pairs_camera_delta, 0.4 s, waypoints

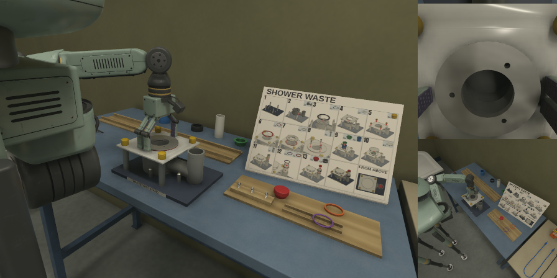R -151 11 756, -7 93 37, -52 29 -80, 120. Base. Camera 1252, 7 -93 -37

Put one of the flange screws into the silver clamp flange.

position x=+9 y=-43 z=-20 rotation rx=-0.1 ry=+0.0 rz=+0.1 grip=-40 | base forward=+0 left=+0 turn_left=+0.0
